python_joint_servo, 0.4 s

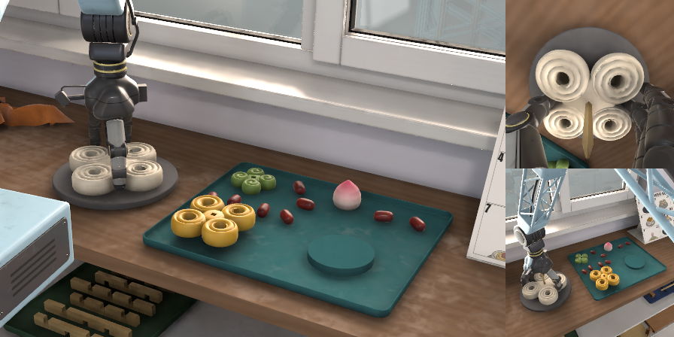R joints -9 48 5 99 -6 33 -17, 733 144 44, 0 0 -100, 82 57 0, 116, tips 0 -73 177, 30 94 176, 0 67 178, -30 95 176. Torso joints 522. Camera -548 -597 716, 85 31 -42, 35 -94 2
arm.servo_j([-0.154, 0.841, 0.079, 1.724, -0.110, 0.584, -0.304])
arm.gripper.move(0.116)
arm.move_thumb(0.000, -0.073, 0.177)
arm.move_index(0.030, 0.094, 0.176)
arm.move_middle(0.000, 0.067, 0.178)
arm.move_ring(-0.030, 0.095, 0.176)
torso.move(0.522)

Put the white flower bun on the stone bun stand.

arm.gripper.move(0.122)
arm.move_thumb(0.000, -0.077, 0.177)
arm.move_index(0.030, 0.095, 0.176)
arm.move_middle(0.000, 0.070, 0.178)
arm.move_ring(-0.030, 0.096, 0.175)
